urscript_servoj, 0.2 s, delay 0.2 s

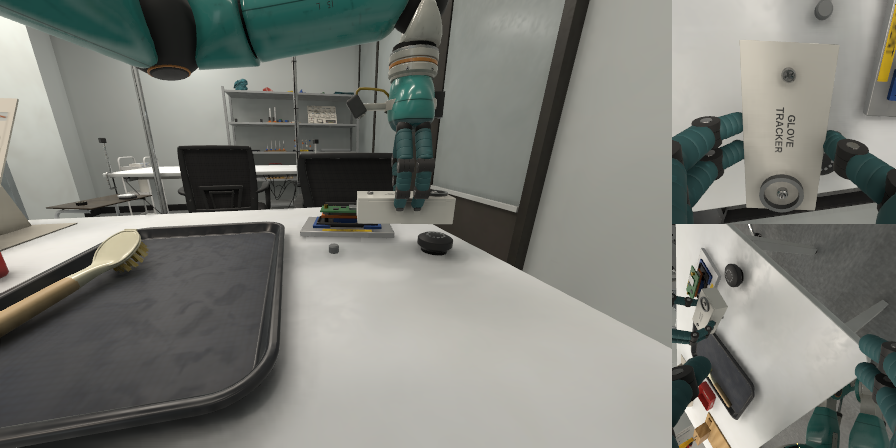R joints 155 116 -119 124 -53 59 -41, 436 -257 960, 23 60 -77, -27 -72 -64, 109, tips 0 -64 145, 12 63 146, -12 62 147. L joints 109 48 -62 91 -92 99 86, 543 79 860, 0 -1 -100, 95 32 0, 53, tips 0 36 145, 12 -35 147, -12 -35 146. Torso joints 357. Base. Head 22 17. Camera 178 36 923, 88 36 -29, 38 -92 0
servoj([2.7066, 2.0269, -2.0754, 2.1598, -0.9227, 1.0212, -0.7072]) # right
rq_move(34) # right
set_thumb([0.000, -0.064, 0.145]) # right
set_index([0.012, 0.063, 0.146]) # right
set_middle([-0.012, 0.062, 0.147]) # right
servoj([1.8942, 0.8370, -1.0860, 1.5902, -1.5972, 1.7208, 1.4957]) # left
rq_move(148) # left
set_thumb([0.000, 0.036, 0.145]) # left
set_index([0.012, -0.035, 0.147]) # left
set_middle([-0.012, -0.035, 0.146]) # left
set_torso([0.357])
set_base([0.000, 0.000, 0.0000])
set_head([0.3905, 0.2987])

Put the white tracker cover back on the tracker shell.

rq_move(33) # right
set_index([0.012, 0.063, 0.147]) # right
servoj([1.8856, 0.8863, -1.0836, 1.4489, -1.6114, 1.7135, 1.3063]) # left
rq_move(177) # left
set_thumb([0.000, 0.024, 0.143]) # left
set_index([0.012, -0.025, 0.145]) # left
set_middle([-0.012, -0.026, 0.145]) # left
set_base([0.000, 0.000, 0.0001])
set_head([0.3934, 0.2974])
